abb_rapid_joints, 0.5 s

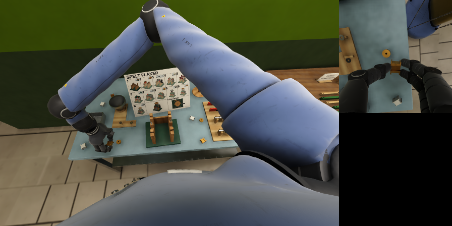R joints 92 -13 -111 107 -69 -4 47, 441 280 67, 0 -1 -100, -95 31 0, 21, tips 0 -22 176, 15 21 178, -15 21 178. Torso joints 807. Base. Camera 126 -14 776, 53 -11 -84, -20 -98 0
MoveAbsJ [92.2,-13.1,-111.4,107.0,-68.9,-4.3,47.1], vmax, fine, tool0;
g_MoveTo 20.5;
Set_thumb [0.0,-21.9,176.1];
Set_index [15.2,21.4,177.7];
Set_middle [-15.2,20.9,178.3];
Set_torso [807.5];
Set_base [0.0,0.0,0.0];

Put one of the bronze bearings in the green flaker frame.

MoveAbsJ [95.6,-9.7,-107.8,111.1,-70.8,-1.6,62.2], vmax, fine, tool0;
g_MoveTo 5.9;
Set_thumb [0.0,-13.4,172.9];
Set_index [15.2,14.8,175.6];
Set_middle [-15.2,13.1,176.1];
Set_torso [810.1];
